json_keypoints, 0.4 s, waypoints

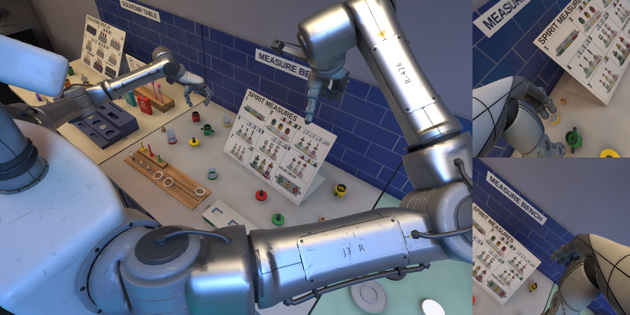R 600 -205 500, 0 0 -100, 100 0 0, 104, tips 9 -10 133, 25 112 135, 7 113 135, -11 113 131. L 732 346 200, -1 0 -100, -81 58 1, 48, tips 14 -20 134, 26 -84 135, 6 -84 135, -11 -43 71. Base. Camera 36 -385 892, 56 42 -72, 61 -80 1
{"right": {"points": [600.5, -204.9, 619.9, 538.5, -205.1, 500.0, 662.2, -205.0, 499.8], "thumb": [8.8, -9.9, 133.1], "index": [24.9, 112.2, 134.9], "middle": [6.5, 112.7, 135.3], "ring": [-11.4, 113.1, 131.3]}, "left": {"points": [734.0, 346.5, 319.6, 704.7, 366.0, 199.9, 760.2, 326.3, 199.3], "thumb": [13.5, -19.7, 133.9], "index": [25.5, -84.4, 135.2], "middle": [6.4, -83.8, 135.1], "ring": [-11.2, -43.2, 70.9]}, "base": [0.0, 0.0, 0.000]}

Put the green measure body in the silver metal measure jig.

{"right": {"points": [600.7, -205.4, 619.8, 538.7, -205.5, 499.8, 662.4, -205.4, 499.7]}, "left": {"points": [774.8, 343.8, 229.7, 748.1, 370.0, 109.8, 800.9, 317.6, 109.7], "thumb": [12.5, -15.4, 133.6], "index": [25.5, -86.0, 135.2], "middle": [6.4, -86.4, 134.8], "ring": [-11.4, -43.2, 71.0]}}
